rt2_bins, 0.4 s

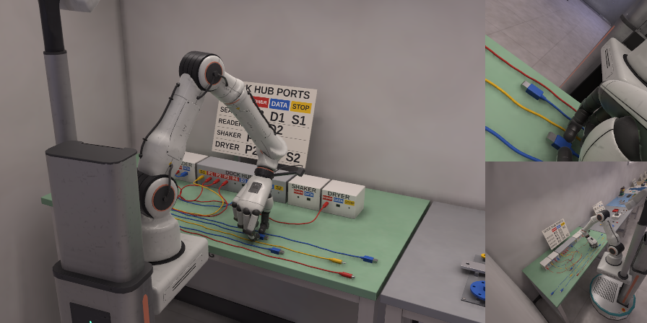R 367 -193 2, 0 0 -100, -99 13 0, 0, tips 25 51 154, 26 82 156, 9 62 97, -14 57 87, -30 57 78. Base. Camera -1066 -736 831, 87 36 -35, 38 -92 -1

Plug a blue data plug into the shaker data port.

0 127 128 130 128 128 128 255 128 129 128 128 128 128 128 128 124 127 129 124 127 129 124 128 128 128
